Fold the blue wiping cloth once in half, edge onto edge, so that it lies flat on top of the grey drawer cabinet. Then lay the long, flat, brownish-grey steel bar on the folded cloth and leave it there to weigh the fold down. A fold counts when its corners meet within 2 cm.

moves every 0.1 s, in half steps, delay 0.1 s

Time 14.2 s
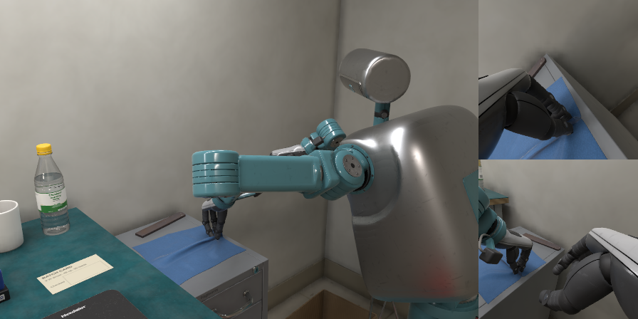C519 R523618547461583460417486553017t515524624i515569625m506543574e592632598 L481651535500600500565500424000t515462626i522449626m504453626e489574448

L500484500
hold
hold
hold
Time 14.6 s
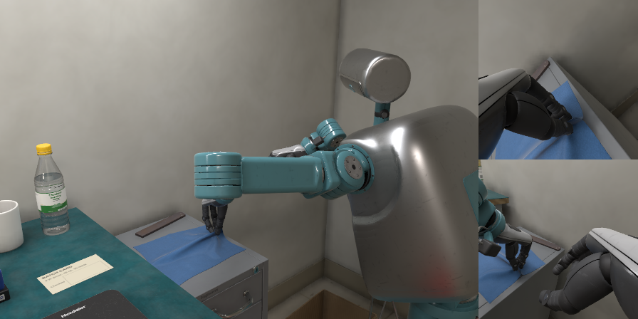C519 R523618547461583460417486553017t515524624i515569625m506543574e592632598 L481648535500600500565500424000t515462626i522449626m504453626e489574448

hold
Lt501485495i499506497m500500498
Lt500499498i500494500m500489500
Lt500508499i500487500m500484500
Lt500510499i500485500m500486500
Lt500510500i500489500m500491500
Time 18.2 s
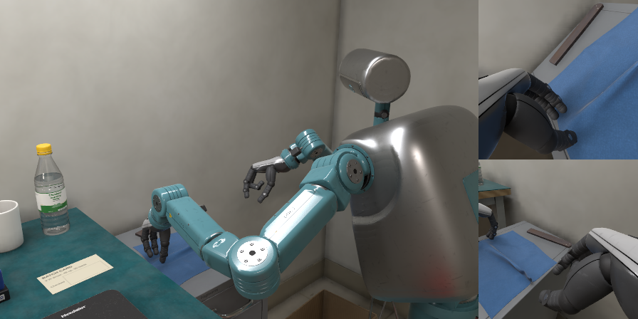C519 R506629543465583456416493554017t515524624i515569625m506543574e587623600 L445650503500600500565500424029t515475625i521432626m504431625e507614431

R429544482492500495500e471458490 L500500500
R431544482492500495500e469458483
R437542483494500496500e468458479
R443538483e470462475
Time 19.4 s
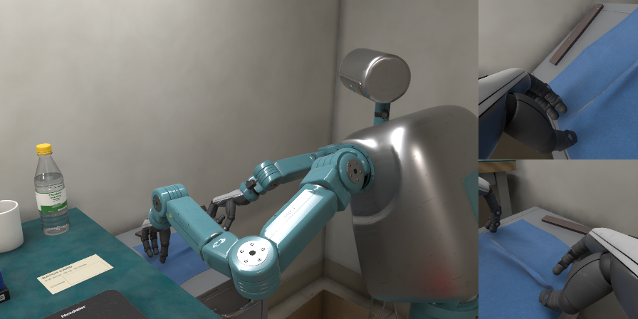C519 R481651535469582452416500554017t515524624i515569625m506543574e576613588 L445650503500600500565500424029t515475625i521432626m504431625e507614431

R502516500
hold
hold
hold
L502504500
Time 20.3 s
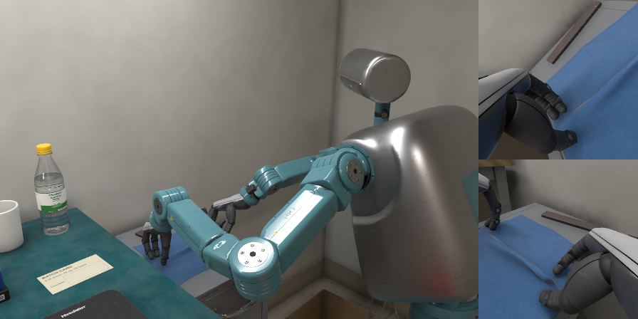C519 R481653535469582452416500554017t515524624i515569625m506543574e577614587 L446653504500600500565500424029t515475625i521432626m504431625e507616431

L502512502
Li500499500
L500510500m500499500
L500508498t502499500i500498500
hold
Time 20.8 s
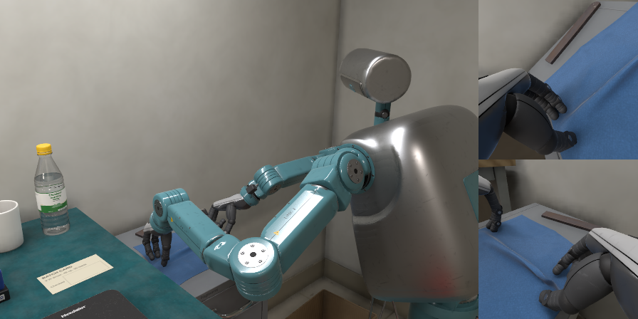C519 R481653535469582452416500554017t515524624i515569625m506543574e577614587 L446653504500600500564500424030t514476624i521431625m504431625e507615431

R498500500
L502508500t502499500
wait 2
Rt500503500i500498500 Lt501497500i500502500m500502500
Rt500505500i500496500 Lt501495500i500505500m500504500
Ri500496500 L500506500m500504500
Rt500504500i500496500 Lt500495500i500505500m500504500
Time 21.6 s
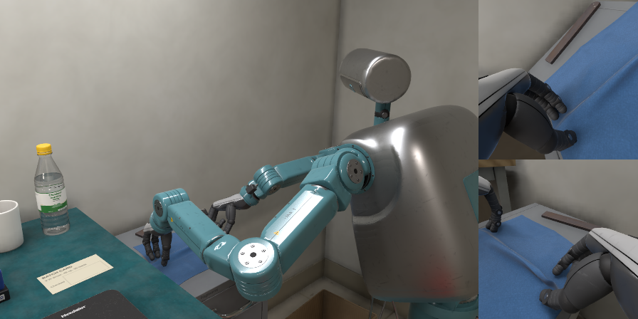C519 R481653535469582452416500554012t515528624i515566625m506543574e577614587 L446653504500600501564500424024t515473624i521434625m504434625e507615431

Rt500504500i500496500 Lt500495500i500505500m500504500
Ri500496500 L502508498i500505500m500504500
Rt499504500i500495500 Lt500495500i500505500m500504500
Rt500504500i501495500 Lt500495500i500505500m500504500
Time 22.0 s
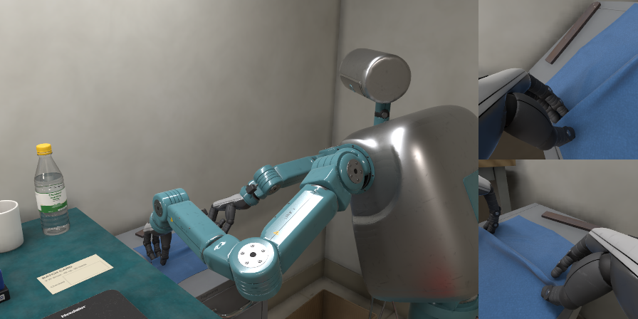C519 R481653535469582452416500554006t516532624i515562625m506543574e577614587 L446653504500600501564500424014t515469625i521440625m504439625e507616431

Rt500504500i501495500 L500508500t500495500i500505500m500504500
Rt500504500i501495500 Lt500494500i500506500m500504500
Rt500504500i500495500 L500506500t501494500i500506500m500504501
Rt500504500i500495500 Lt501494499i500506499m500504500
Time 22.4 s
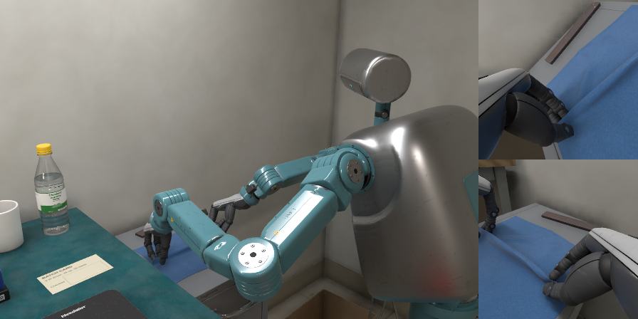C519 R481653535469582452416500554000t515537624i516556626m506543574e577614587 L446653504500600501564500424004t515464625i521446626m504444625e507615431

Rt500504500i501495499 Lt500493500i500506499m500505500
R498502500t500505500i501494499 L500508498t500493500m500505500
R498504498t500507500i501494498 Lt500498499m500505500
Rt500506499i500496499 L500508498t501494498i499503499m500502499
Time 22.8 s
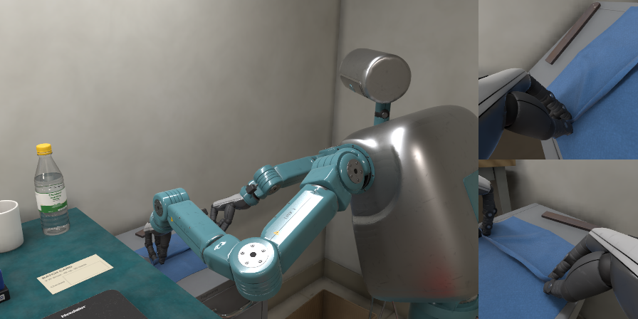C519 R481653535469582452416500554000t515539625i516554626m506543574e577614587 L446653504500600501564500424000t515461626i522448626m504448626e507615431

Rt501511496i502488496m500500498 Lt501488496i499508497m500503498
R498506500t501517493i503482493m500500497 Lt502481494i498511496m500504497
Rt502519492i504480492m500500497 Lt502478492i498513495m500506497
Rm500500497
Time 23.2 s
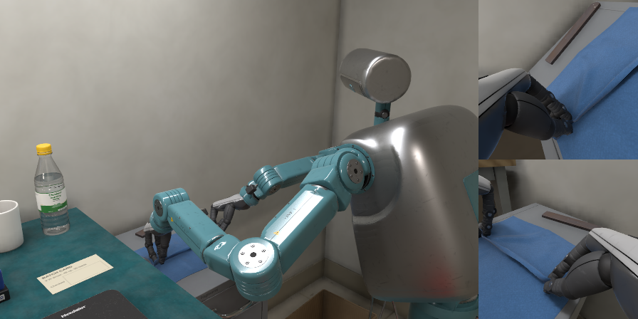C519 R481653534469582451416500554000t515539625i516553626m506543572e577614587 L446653504500600501564500424000t515461626i521449626m504450625e507616431

Rm500500497
Rm500500497
Rm500500497
Rm500500497
Rm500500497
Rm500500497
R500494498 L500498498
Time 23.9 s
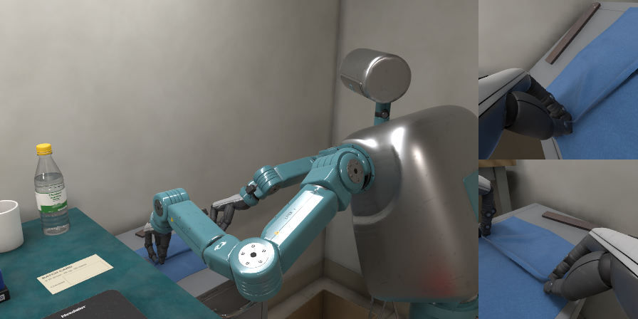C519 R481653534469582451416500554000t515539625i516552626m506544565e577614587 L446653504500600501564500424000t514461626i521449626m503450625e507616431

R500476498500500504500m500501498 L500480498500498502500
R500460500500498506500t501518494i503484494 L500462500502498504500
R500454502500498506500t501513496i502489496m500501499e499478516 L500454500504500504500
R500466500500498506500t501511497i502490497e497474514 L500464500
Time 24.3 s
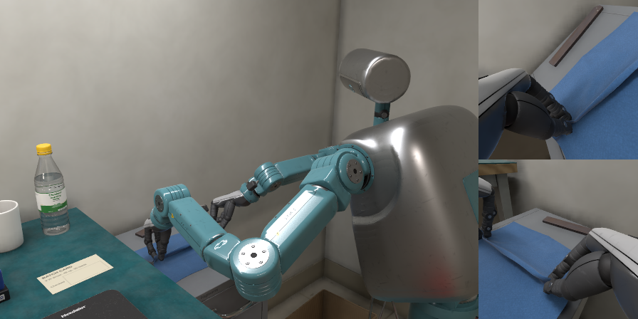C519 R481647534467581451415498553000t515538625i517552626m506545563e576612589 L446648504498600501565502424000t514461626i521449626m503450625e507615431

R500484500e497484508
R500496498500500500500e500496502 L500496500
R500500500m500500501
hold
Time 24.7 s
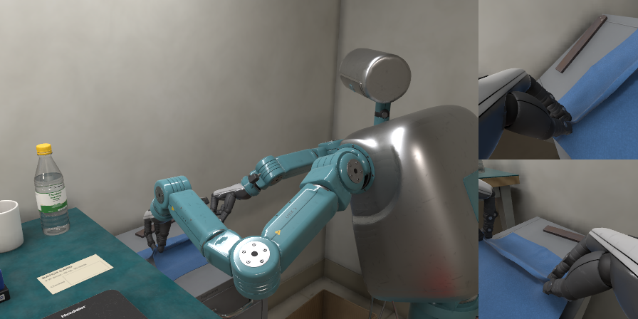C519 R481644534466580451415497553000t516538626i517553626m506545563e576610590 L446644504498600502565503424000t514461626i521449626m503450625e507614431

hold
hold
R500496502 L500494500
R496464506500498506500e497474512 L496462506504498504500
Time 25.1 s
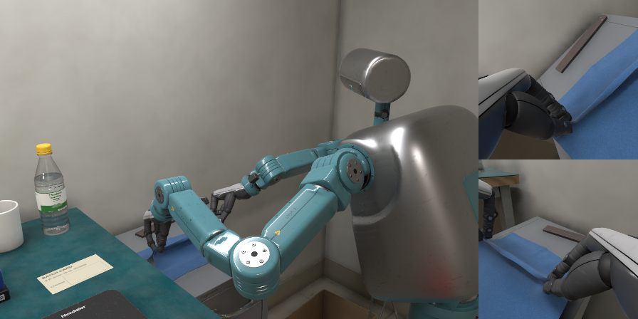C519 R481644534466580451415497553000t516538626i517553626m506545564e576610590 L446644504498600502565503424000t514461626i521449626m503450625e507614431

R491432511501498510500e494450522 L491430511509500507500
R489418517503498512500e494440524 L489416515509500507500
R486420519503498512500e496436520 L487420517509500507500
R486426519503498510500e499444514 L486424519509500507500
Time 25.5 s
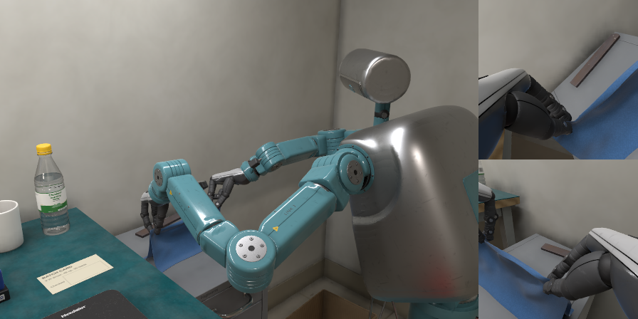C519 R478628538460578452415489552000t516538626i517552626m506545564e575598595 L444628507493599509565511425000t514461626i521449626m503450625e503610432

R489436515503498508500e499460508 L487434515507500507500
R493458509503498508500 L494456505507500507500
R502480498501498510500 L502478496507500507500
R513502485499498510500 L513504485506500504500
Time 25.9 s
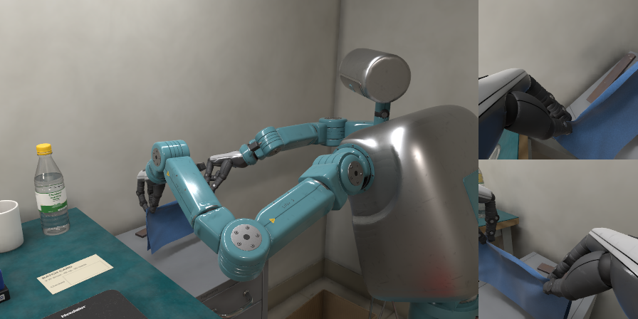C519 R477618539456576453415482550000t516538626i517552626m506545564e576593597 L442618509488598514564519425000t514461626i521449626m503450625e502607433

R522522476499496510500 L520522476506500504500
R527534468499496510500 L527534468506500504500
R529538464499498508500e506534500 L531538464506500504500
R533540463501498508500e506542497 L533538461505500506500
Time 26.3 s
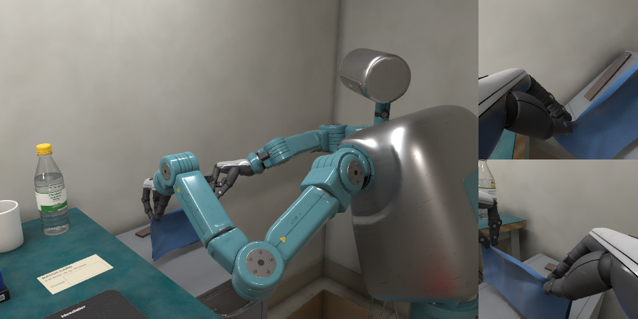C519 R482624533452573451416476548000t516538626i517552626m506545564e577600598 L447624503484597518563524426000t514461626i521449626m503450625e511621431

R536540459503498510500e507552491 L536538457507500507500
R538538457505498510500 L538538455509500507500
R538538455507498511500e508556479 L538540455509500507500
R538538457507500513500e516574471 L536540457509500509500
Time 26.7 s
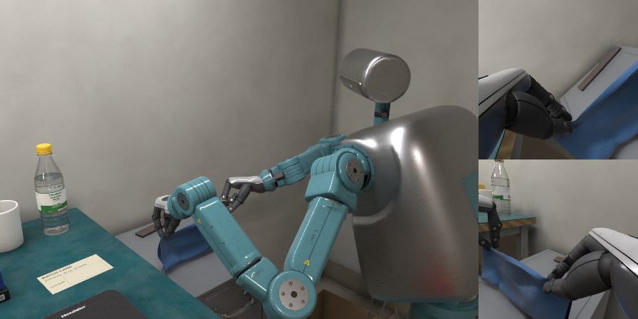C519 R490632524447570453417468546000t516538626i517552626m506545564e579611595 L455632494479594525562533428000t514461626i521449626m503450625e528634430

R536540459507500513500e523584466 L534540459509500509500
R531540460507500511500e527584462 L533540463509500507500
R527536466505500510500e529576462 L529538466509500507500
R518522479e522546476 L518524479
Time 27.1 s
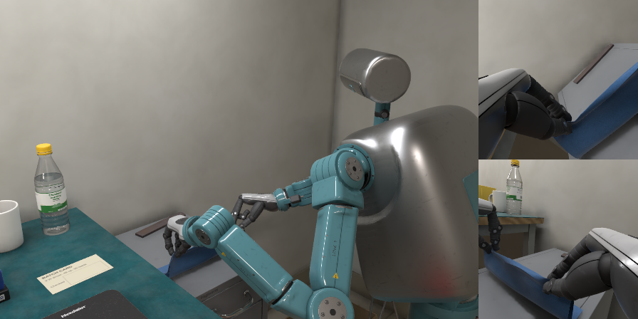C519 R497640516441568457420459545000t516538626i517552626m506545564e584628587 L462640486473591532559542431000t514461626i521450626m503450625e545643432

hold
R500502500
hold
hold
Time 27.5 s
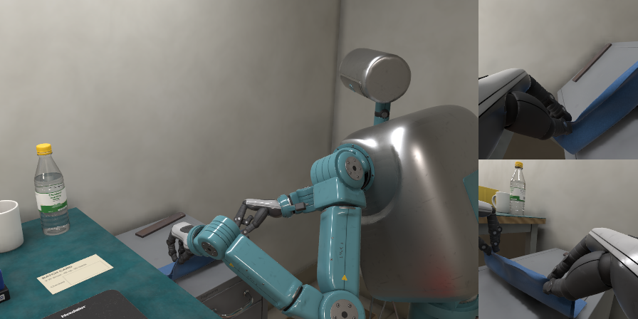C519 R498641515440567457421458544000t516538626i517552626m506545564e585630586 L463641485472591532559542431000t514461626i521450626m503450625e547643433

hold
Rt500510497i500492498m500500501 Lt503482493i499510496m501503498
Rt500502498i499500499m500499504 Lt502493497i500498500m501496500
Rt500494499i498512501m500500506 Lt501505498i500489500m501488500
Rt500492499i498515501m500500506 Lt501510499i500485500m500487500
Rt500492499i498517500m500500506 Lt501512500i500486499m500489501
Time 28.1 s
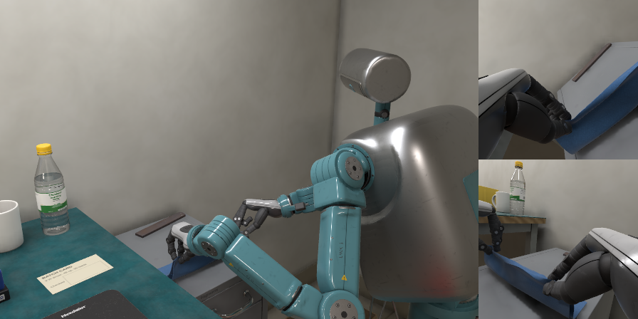C519 R498641515440567457421458544004t515533625i515559627m506544570e585630586 L463641485473591532559542431008t515465624i521442626m504440625e547643433

Rt500495500i499509499m500500502 Lt500507500i500492499m500495500
Rt500498500i500501499m500500502 Lt500502500i500498500m500498500
hold
hold
Rm500499501
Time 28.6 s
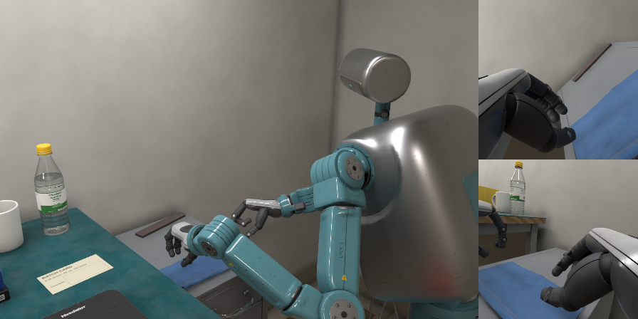C519 R498641515440567457421458544012t515528624i515565626m506544573e585630586 L463641485472591532559542431021t515471624i521435625m504435625e547643433

hold
hold
R511484487t500496500i500504500e501508490 L509484487t500506500i500494500m500494500
R520468476498500496500t500490500i500510500e496504482 L520468476496502498500t500510500i500490500m500490500
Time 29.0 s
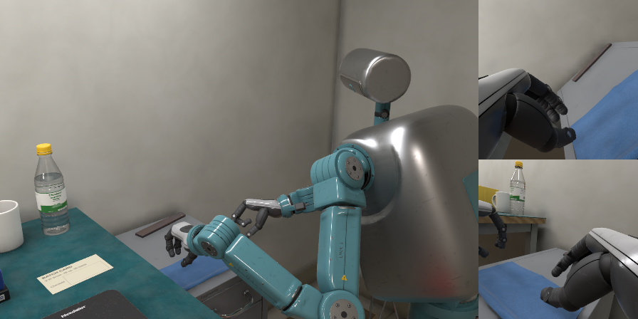C519 R498640514440567456421458544012t515528624i515566626m506543574e585631585 L463640484473591532559542431024t515472624i521434625m504434625e547643432

R520456474495500490500 L522456474491502493500
R518452477491500483500 L518452479485500487500
R514446481488500477500e469456491 L513446483479500482500
R511446485488500475500e462436501 L511446487478500480500
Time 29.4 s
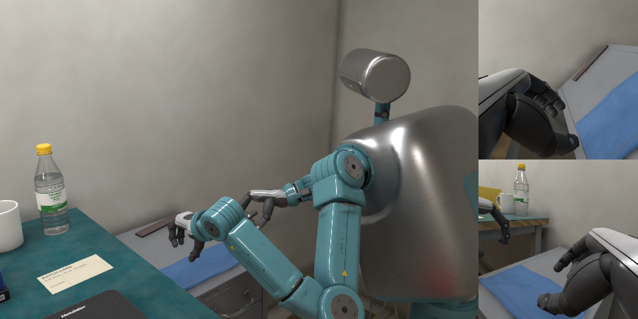C519 R503630509448571452417471547025t515519624i515575626m506543574e581626582 L468630479481595523562530427041t515481624i521425625m504425625e541634425

R507466491491500483500e474454504 L504466494485500487500
R502488496 L500488498
L500498500
R500498500
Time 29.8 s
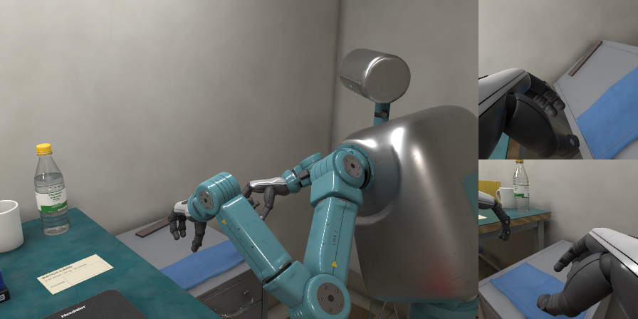C519 R504626508454573449415479548026t515518624i515575626m506543574e578621583 L469625478486598516563521426041t515481624i521425625m504425625e536628422

hold
Lt500504501i499495501m500504498
Lt500513502i498485502m500517488
Lt500523501i496476500m501529468
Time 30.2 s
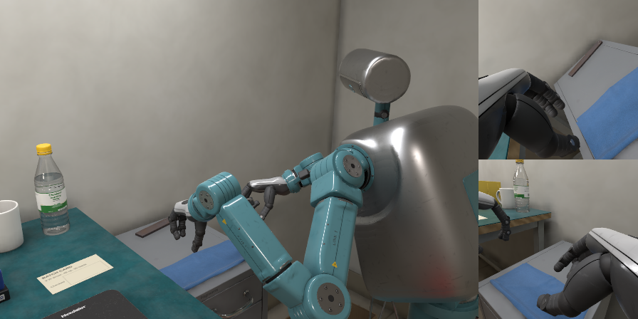C519 R504625508454573449415479548026t515518624i515575626m506543574e578620583 L469625478486598516563521426046t515486625i520418627m504432621e536628422

Lt500525498i495477497m502524459
Lt500518496i496485496m502512465
Lt500509498m501503485
Lm500501494
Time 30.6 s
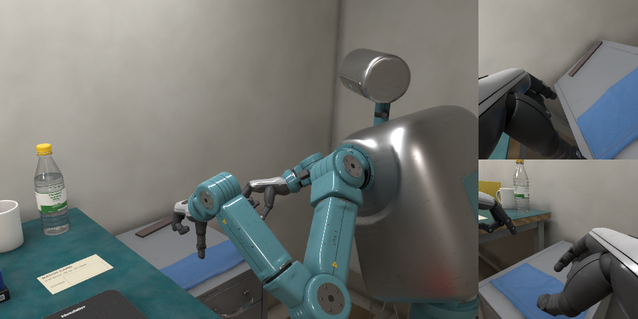C519 R504625508454573449415478548026t515518624i515575626m506543574e578620583 L469625478486598516563521426071t515511623i515395624m506456578e536628422

Lm500500497
hold
R513498515502504494500t500496500i500504500e497482516 L492504523498498498500t500495501i500511502
R537494539509508487500t500490500i500510500e493448542 L481512565496496496500t500489501m500500499
R553492559514512481500t500486500i500514500e489422559 L472518596494492496500t500486501i500509501
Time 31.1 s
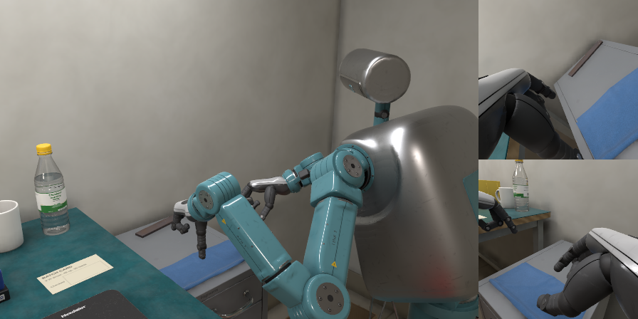C519 R506625510455575451415480549029t515516624i515577626m506543574e577616587 L468626481487598515564520426066t515509624i515401625m506456575e532626422

R559492563516512479500t500483500i500517500e493410560 L469520606494490496500t500494500i500506500
R559492565516512477500t500483500i500517499e498404554 L469520606495492494500t500498500i500502500
R559490565516514477500t500483498i500515497e504398547 L469518606495492494500t500491501i500509501m500500499
R557490565516514477500e511396541 L469518608495490494500t500497500i500501500m500500501
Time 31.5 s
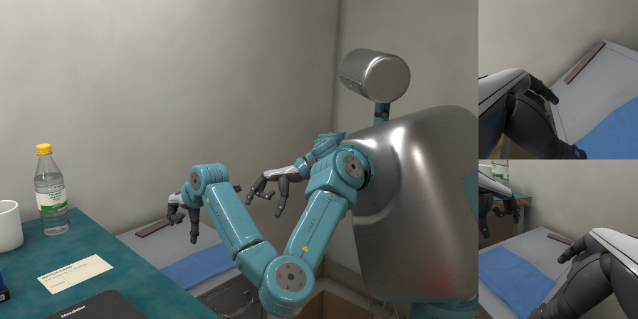C519 R518624524462585464417487554061t515495625i515599626m506543574e577596598 L461630503491599510569513429052t515500624i515408625m506456574e513614426

R557490563516514477500e515394533 L469518608496490496500m500500501
R559492563516512477500e523396532 L469520604496492496500
R557492563514512477500e530396525 L468520600494492496500
R557492563514514477500e534408521 L468518598494490496500t500501500m500500499
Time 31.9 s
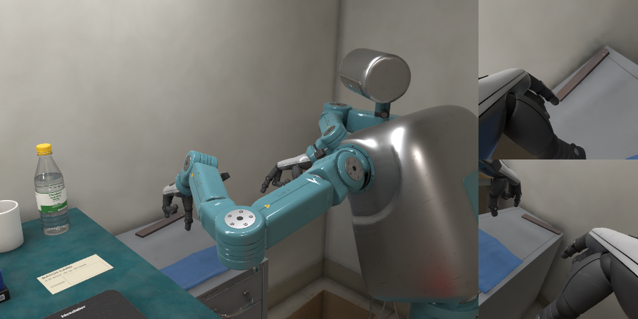C519 R531622538473594477421492561071t515488623i515605623m506543574e582574605 L455635525495600505574507433049t515497624i515409625m506456575e493585439

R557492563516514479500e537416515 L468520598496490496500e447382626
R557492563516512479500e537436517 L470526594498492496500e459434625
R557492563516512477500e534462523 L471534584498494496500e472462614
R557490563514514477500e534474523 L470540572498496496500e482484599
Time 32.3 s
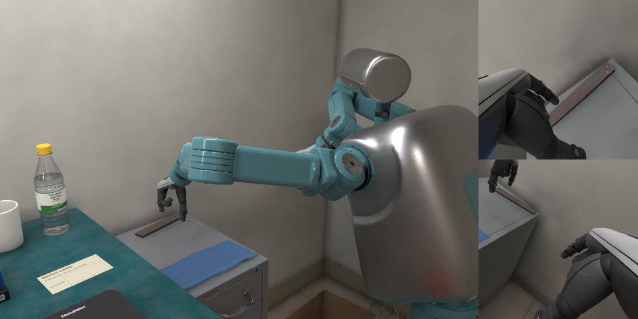C519 R544621552486599490427497568072t515488623i515605623m506543574e589561610 L448640545499600500579501438050t515497624i515409625m506456574e484566465

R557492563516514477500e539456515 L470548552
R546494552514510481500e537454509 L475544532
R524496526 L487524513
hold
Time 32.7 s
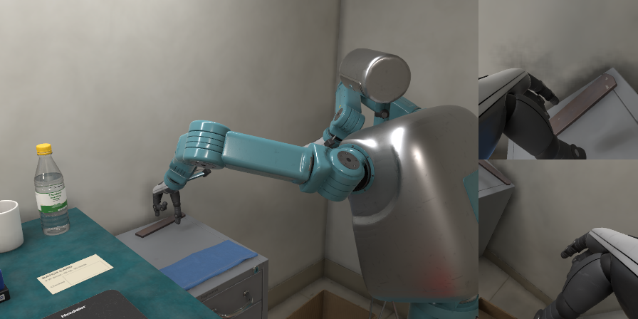C519 R555619565499600500432500574072t515488623i515605623m506543574e596554613 L443648554500600499579499439050t515497624i515409625m506456574e482568477

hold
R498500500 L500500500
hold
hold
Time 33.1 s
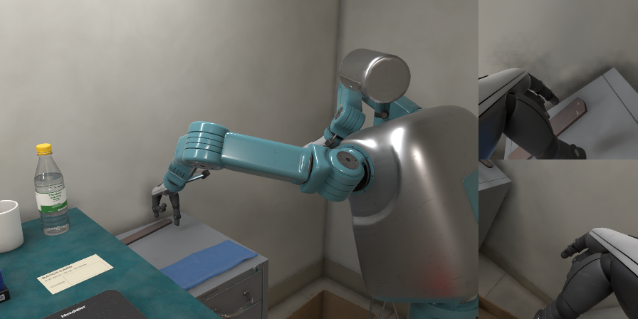C519 R555619565500600500432500574072t515488623i515605623m506543574e596554613 L442649554500600500579500439050t515497624i515409625m506456574e482568477

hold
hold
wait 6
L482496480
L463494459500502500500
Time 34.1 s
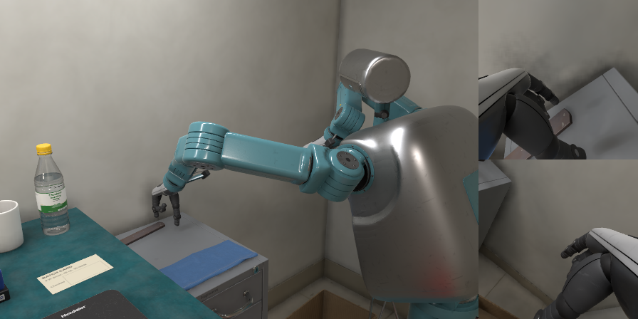C519 R555619565500600500432500574072t515488623i515605623m506543574e596554613 L442649554500600500579500439050t515497624i515409625m506456574e482568475

L454498448502504500500
L458504452500504500500
L472504470500502500500
hold
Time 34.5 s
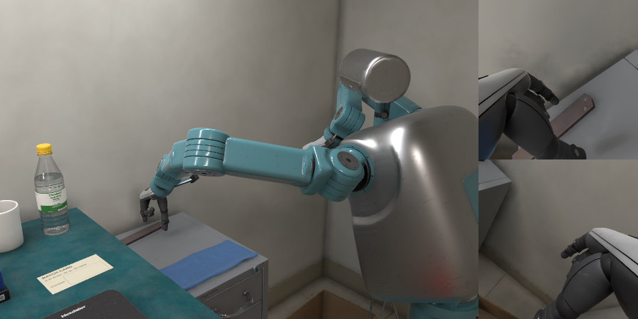C519 R555619565500600500432500574072t515488623i515605623m506543574e596554613 L433648544500600500578500437050t515497624i515409625m506456574e482570469

hold
hold
hold
L500500500
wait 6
L491498489500498500500
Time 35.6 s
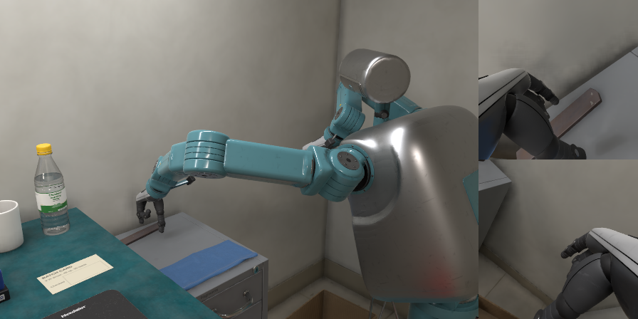C519 R555619565500600500432500574072t515488623i515605623m506543574e596554613 L433648543500600500578500437050t515497624i515409625m506456574e482570469

L482496476500494500500
L478498470498492500500
L478500474498492500500
L485502485
